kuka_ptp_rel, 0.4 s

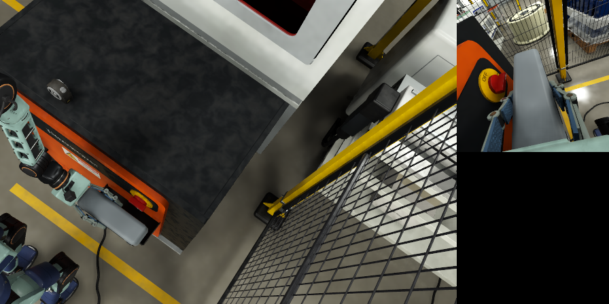R joints -14 57 -9 134 -97 47 23, 343 -203 832, 9 -81 -58, -99 -1 -13, 74. Torso joints 399. Camera 188 -460 2194, 39 4 -92, 55 -81 20

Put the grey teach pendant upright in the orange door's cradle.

PTP_REL {A1 1.15, A2 9.69, A3 0.63, A4 -10.24, A5 0.41, A6 -0.49, A7 -0.05}
GRIP(57.7)
